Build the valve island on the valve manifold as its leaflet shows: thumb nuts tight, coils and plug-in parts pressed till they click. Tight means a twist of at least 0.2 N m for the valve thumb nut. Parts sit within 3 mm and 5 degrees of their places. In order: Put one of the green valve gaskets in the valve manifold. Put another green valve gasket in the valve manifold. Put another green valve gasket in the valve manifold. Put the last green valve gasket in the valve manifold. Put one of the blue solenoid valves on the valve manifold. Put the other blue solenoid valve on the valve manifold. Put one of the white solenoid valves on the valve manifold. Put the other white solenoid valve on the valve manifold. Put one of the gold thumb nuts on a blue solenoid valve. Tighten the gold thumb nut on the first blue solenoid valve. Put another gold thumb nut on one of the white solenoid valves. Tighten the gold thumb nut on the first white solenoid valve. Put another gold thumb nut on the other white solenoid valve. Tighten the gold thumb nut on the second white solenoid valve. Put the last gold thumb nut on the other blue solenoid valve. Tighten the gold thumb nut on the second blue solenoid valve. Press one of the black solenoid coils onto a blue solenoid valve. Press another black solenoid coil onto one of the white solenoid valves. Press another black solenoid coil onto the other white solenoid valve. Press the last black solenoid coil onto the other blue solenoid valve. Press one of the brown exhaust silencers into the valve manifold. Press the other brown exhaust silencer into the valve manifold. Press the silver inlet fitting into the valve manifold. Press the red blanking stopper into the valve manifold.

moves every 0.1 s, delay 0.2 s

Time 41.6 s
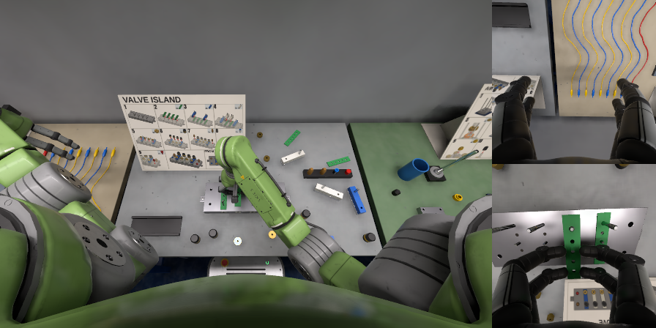C562 R492672314501600500400501500017t518483630i518515630m482516630r482483630e539629256 L356624325500600500400500501126t518574647i518426647m482426647r482574647e412587278 E500562

R501505499
R501505499
R501505499
R501504499
R501504499
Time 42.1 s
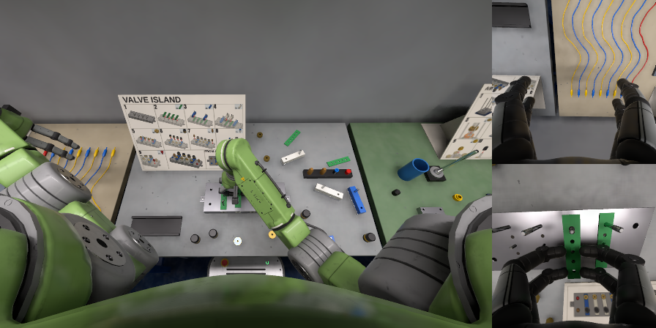C562 R492676314501600500400501500017t518483630i518515630m482516630r482483630e540630256 L356624325500600500400500501126t518574647i518426647m482426647r482574647e412587278 E500562

R501504499
R501505499
R501505499
R501505499
R501504499t500503499i500496499m500496499r500504499
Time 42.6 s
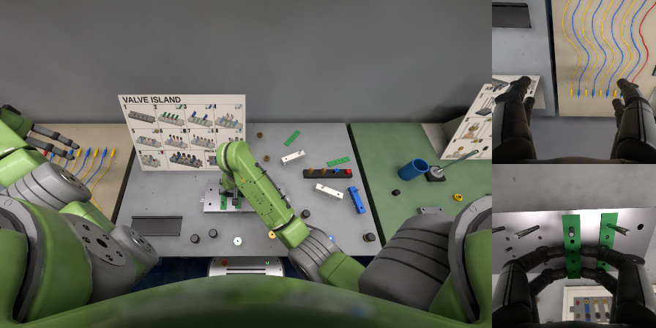C562 R492678314501600500400501500017t518483630i518515630m482516630r482483630e540631256 L356624325500600500400500501126t518574647i518426647m482426647r482574647e412587278 E500562

R501504499t500503499m500497499r500502500
R501499499t500503501i500499502m500498502r500501503
Rt500504501i500498502m500498502r500502502
Rt500504501i500497502m500497502r500503502
Rt500505501i500496501m500496501r500504501
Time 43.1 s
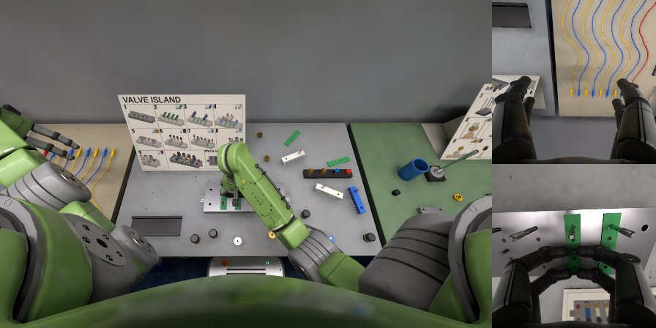C562 R492680314501600501400501500008t518487630i518510630m482510629r482489630e540632256 L356624325500600500400500501126t518574647i518426647m482426647r482574647e412587278 E500562

Rt500504500i500495500m500495500r500505500
Rt500496500i500505500m500505500r500495500
Rt500489501i500513499m500512500r500488500
Rt500484500i500519499m500517500r500483500
Rt500488501i500514500m500513500r500487500
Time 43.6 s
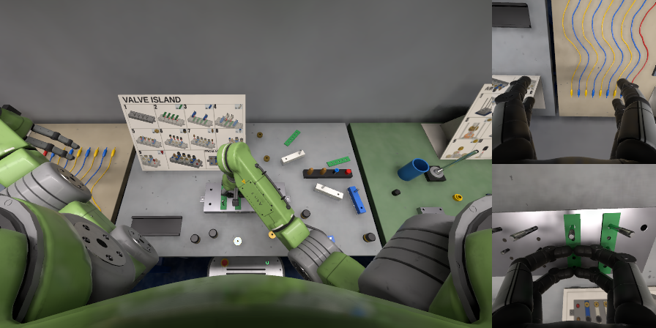C562 R492680314501600501400501500005t518489631i518509631m482509631r482490631e540632256 L356624325500600500400500501126t518574647i518426647m482426647r482574647e412587278 E500562

R501498499i500507500
R501492500t500498500
R503485502500497500500t500500499
R508480508501491500500
R515478515500483500500
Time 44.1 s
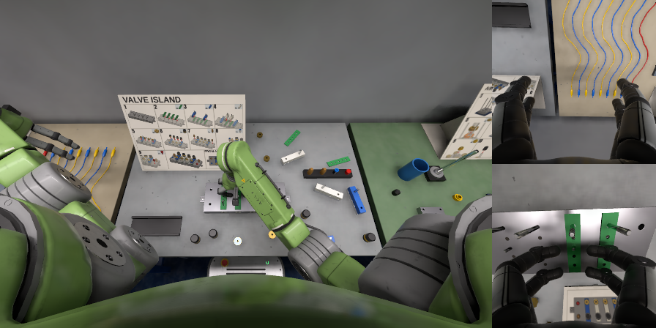C562 R492677314501600501400501500035t518474631i518525631m482524631r482475631e540632256 L356624325500600500400500501126t518574647i518426647m482426647r482574647e412587278 E500562

R524479525500471500500
R532483533500461500500
R537488540500455499500
R539492544500451499500
R540495545501449500500
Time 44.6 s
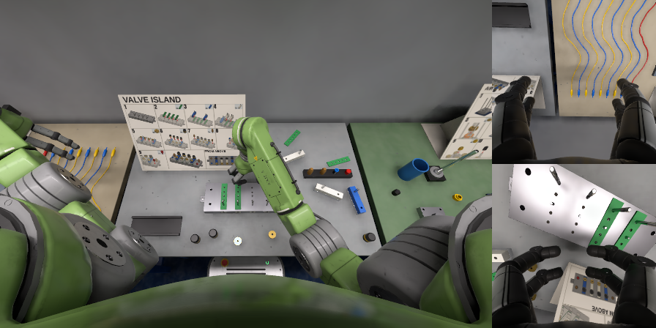C562 R504667327500600501413500451034t518475631i518525631m482525631r482475631e540624261 L356624325500600500400500501126t518574647i518426647m482426647r482574647e412587278 E500562

R541497545501449500500
R541498545501449500500
R541500544501449500500
R541504544502450500500
R540506543502451500500
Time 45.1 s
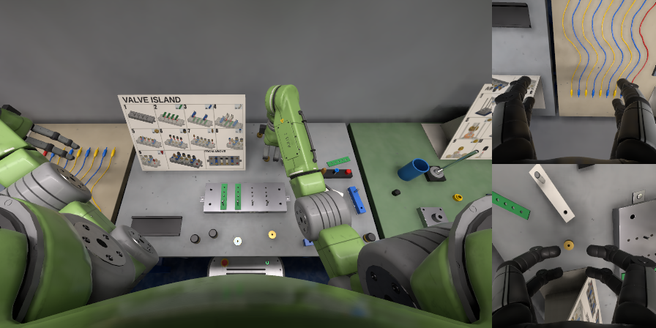C562 R526666352499600499490499400034t518475631i518525631m482525631r482475631e541615276 L356624325500600500400500501126t518574647i518426647m482426647r482574647e412588278 E500562

R535509538502456500500
R530512532502463500500
R523516524502471500500
R516517516502480500500
R509515508502489500500
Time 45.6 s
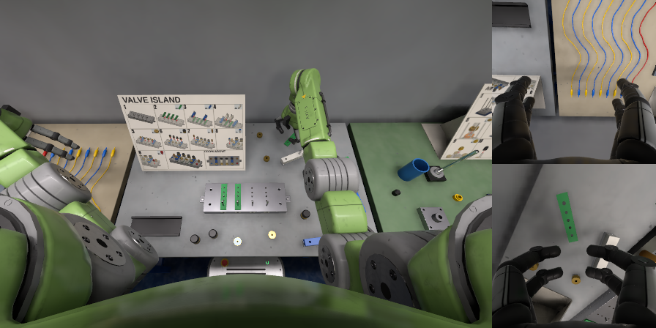C562 R544671372498600499565500424034t518475631i518525631m482525631r482475631e547607294 L355624325500600500400500501126t518574647i518426647m482426647r482574647e411587277 E500562

R503510503
R501506500501499500500
R501503500
R501502499
hold
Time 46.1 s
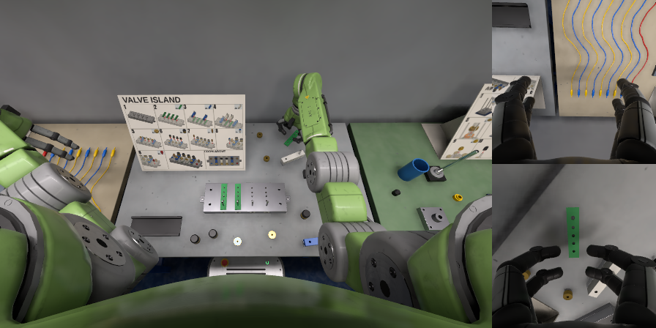C562 R548677376498600499576501435034t518475631i518525631m482525631r482475631e548607299 L355624325500600500400500501126t518574647i518426647m482426647r482574647e411587278 E500562

R501500499
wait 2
R500505500e499495503
R500511500
R500517499501500500500
R501522498
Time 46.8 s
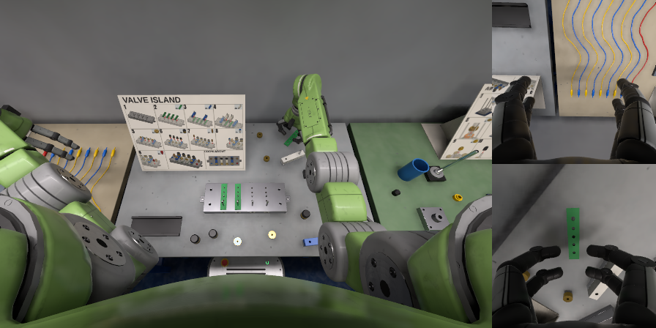C562 R548679376499600500576501435034t518475631i518525631m482525631r482475631e548607299 L355625325500600500400500501126t518574647i518426647m482426647r482574647e411588278 E500562

R501520499
R501515499
R501509499
R501505499
R501502499
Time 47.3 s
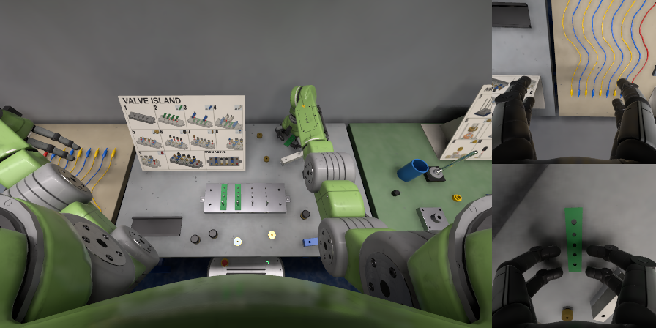C562 R548689377499600500576501435034t518475631i518525631m482525631r482475631e548611300 L355625325500600500400500501126t518574647i518426647m482426647r482574647e411588277 E500562

hold
hold
hold
Rt500506500i500495500m500495500r500505500
hold
Ri500495500m500495500r500505500
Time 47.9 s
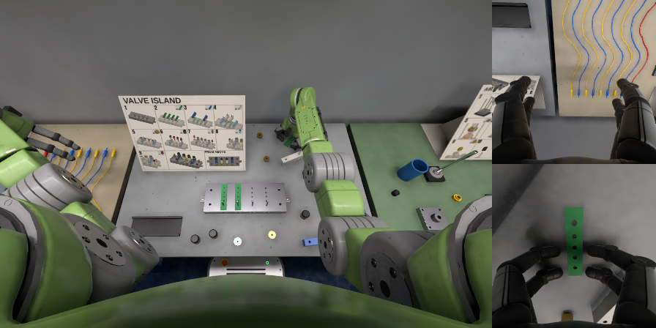C562 R548691377499600500576501435034t518475631i518525630m482524630r482475630e548611301 L355625325500600500400500501126t518574647i518426647m482426647r482574647e411588278 E500562

Rt500502500i500495500m500495500r500505500
Rr500505501
Rt500502500i500495500m500496500r500505500
Rt500503500i500495500m500498500r500500501
Rt500504500i500498500m500501500r500499500
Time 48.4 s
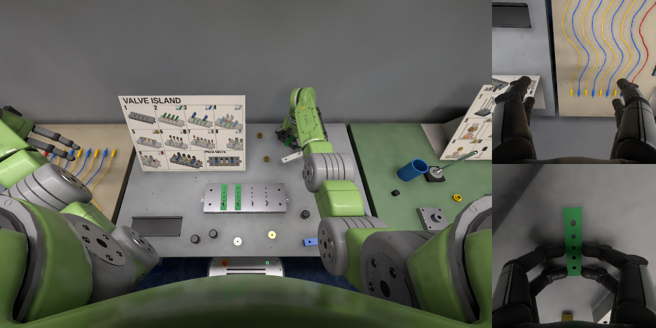C562 R548691377499600501576501435020t518482631i518517630m482517630r482483631e548611301 L355625325500600500400500501126t518574647i518426647m482426647r482574647e411588278 E500562

Rt500500499m500498499r500502499
Rt500502498i500495497m500495498r500507497
Rm500494498
hold
hold
Rr500505498
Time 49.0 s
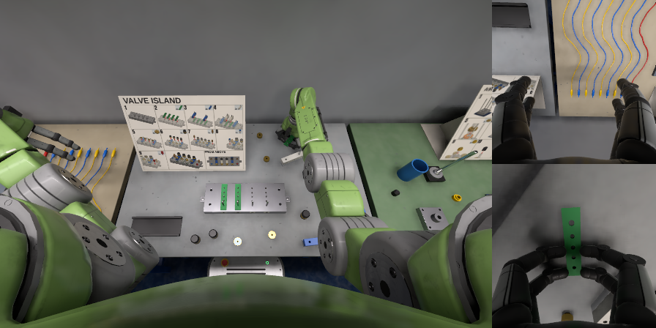C562 R548691377499600501576501435017t518483630i518516630m482516630r482484630e548611301 L355625325500600500400500501126t518574647i518426647m482426647r482574647e411588278 E500562

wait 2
R501492499
R500484497499501500500
R497475493499507500500
R492471487500514500500
R486471479500522500500
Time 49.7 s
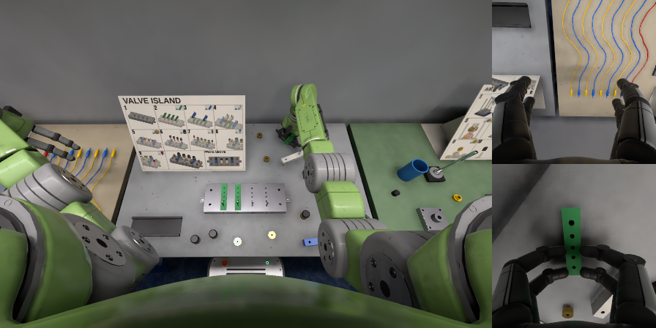C562 R547686376499600500574501433017t518483630i518515630m482516630r482484630e548610300 L355625325500600500400500501126t518574647i518426647m482426647r482574647e411588277 E500562

R482474471499530500500
R477478465499539500500
R473482460499545500500
R471486456499549500500
R470488454499552500500
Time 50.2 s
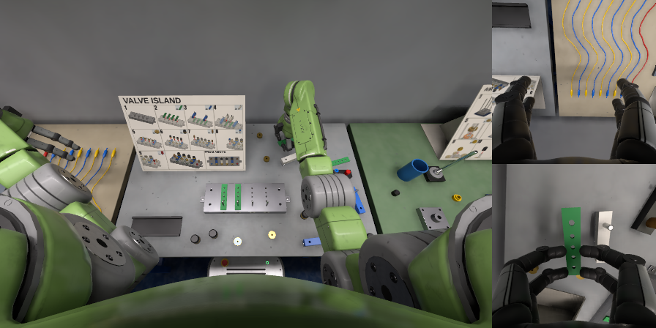C562 R538672362499600501528502404017t518483630i518515630m482516630r482484631e545612287 L355625325500600500400500501126t518574647i518426647m482426647r482574647e411588278 E500562

R469491453499553501500
R469493453499553501500
R469496453498553501500
R469498454498552501500
R472499458499547500500
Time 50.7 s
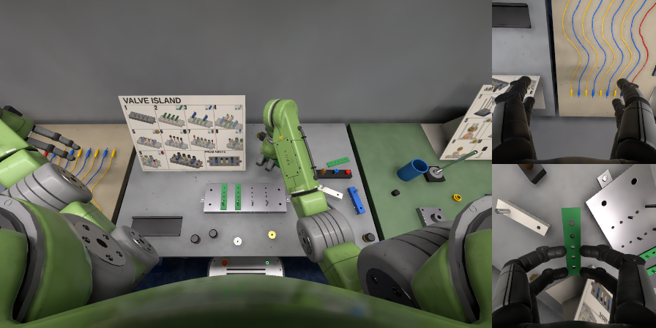C562 R521667338500600503436502423017t518483630i518515630m482516630r482483631e543619266 L355625325500600500400500501126t518574647i518426647m482426647r482574647e411588278 E500562

R477499463499541500500
R482502470499533501500
R486503478499524501500
R492504486499514501500
R497504494499506500500i500496499r500506497
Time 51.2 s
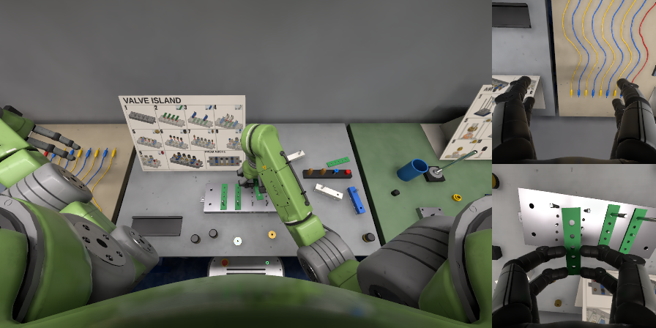C562 R507667318501600502401502489017t518483630i518515630m482516630r482483631e544625254 L356625325500600500400500501126t518574647i518426647m482426647r482574647e412588278 E500562

R499504497499503500500e500499500
R500503498e500499500
Rm500495497e500500500
hold
hold
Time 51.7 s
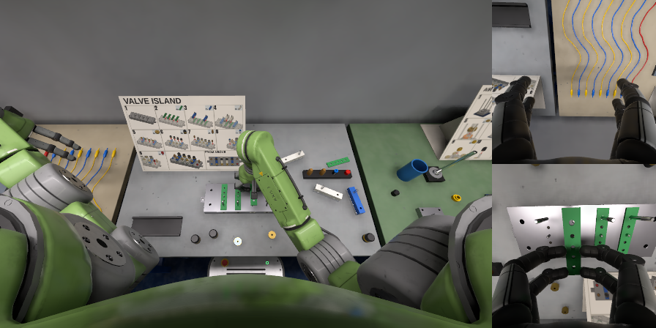C562 R506669316502600501400502499017t518483630i518515630m482516630r482484631e544627253 L356625325500600500400500501126t518574647i518426647m482426647r482574647e412588278 E500562

R501500499
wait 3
R500500499500501501500
R499500498500502501500
R500501498
R500502498
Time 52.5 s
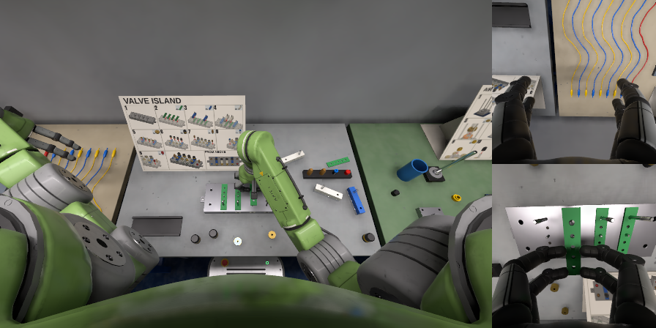C562 R505670316501600500400501500017t518483630i518515630m482516630r482484631e544627253 L356625325500600500400500501126t518574647i518426647m482426647r482574647e412588278 E500562

R500503499t500501500
R501504500
R501505499
R501505499
R501505499
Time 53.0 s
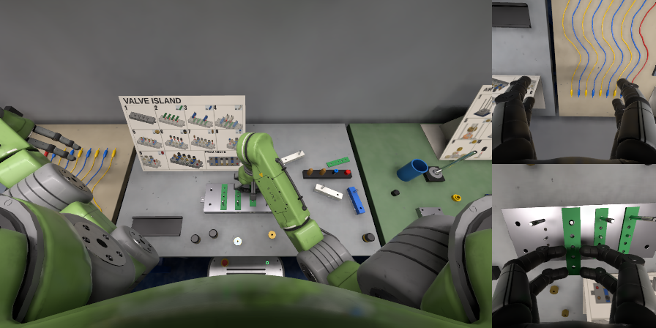C562 R505671316501600500400501501017t518483631i518515630m482516630r482483631e544628253 L356625325500600500400500501126t518574647i518426647m482426647r482574647e412588278 E500562

R501505499
R501505499
R501504499
R501505499
R501505499
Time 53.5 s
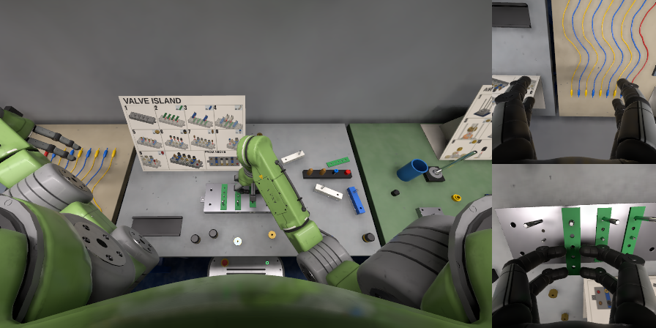C562 R505674316501600500400501500017t518483631i518515630m482516630r482483631e544630252 L356625325500600500400500501126t518574647i518426647m482426647r482574647e412588278 E500562

R501504499
R501504499
R501505499
R501505499m500496498
R501505499
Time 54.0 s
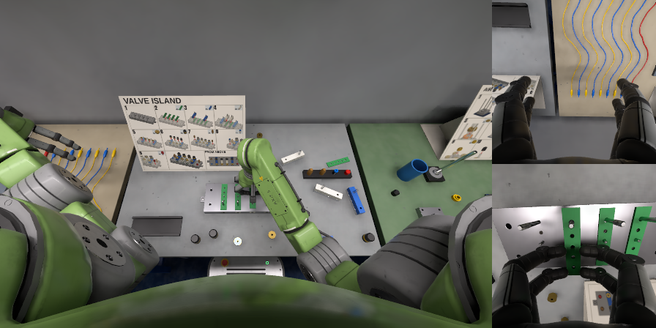C562 R505677316501600500400501500017t518483631i518515630m482516630r482483631e544631252 L356625325500600500400500501126t518574647i518426647m482426647r482574647e412588278 E500562

R501505499
R501505499
R501505499
R501505499
R501505500501500500500
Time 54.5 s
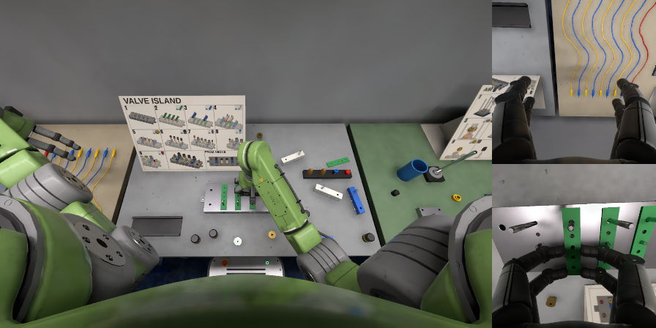C562 R505680316501600500400501501017t518483631i518515630m482516630r482483631e545632251 L356625325500600500400500501126t518574647i518426647m482426647r482574647e412588278 E500562

R501505500
R501505499
R501504499
R501505499i500496498r500507496
R501505498
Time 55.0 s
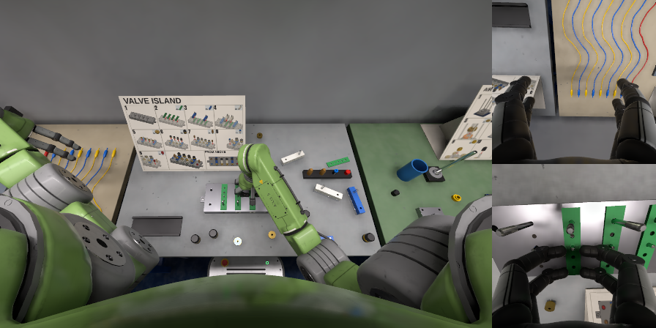C562 R505683316501600501400501501017t518483630i518515630m482516630r482483630e545634251 L356625325500600500400500501126t518574647i518426647m482426647r482574647e412588278 E500562

R501499499r500507497
hold
hold
hold
hold
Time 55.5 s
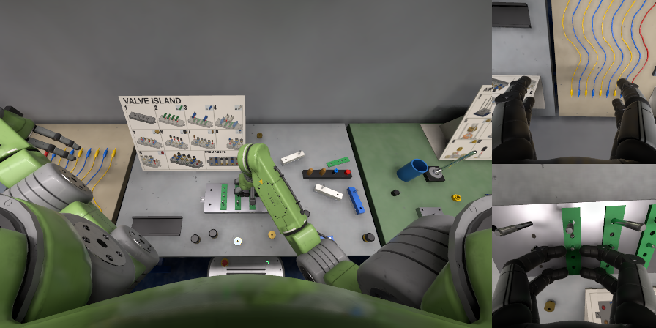C562 R505683316501600501400501501017t518483630i518515630m482516630r482483630e545634251 L355625325500600500400500501126t518574647i518426647m482426647r482574647e412588278 E500562

hold
R501500499500501500500i500498499m500497499r500504498
Rt500501500i500499500m500499500r500501500
Rt500499500i500501500m500501500r500499500
R501498498t500498500i500502500m500502500r500498500
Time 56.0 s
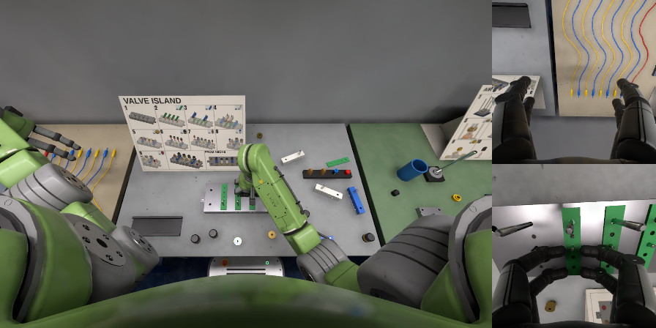C562 R505683316501600501400501501017t518483630i518515630m482516630r482483630e545634251 L356625325500600500400500501126t518574647i518426647m482426647r482574647e412588278 E500562

R501492498t500497500i500503500m500503500r500497500
R501485499t500494500i500507500m500507500r500494500
R501477500500499500500t500489500i500512500m500511500r500489500
R504474502t500486504i500516504m500515504r500485504
R513477510500499500500t500487509i500518511m500517511r500483511
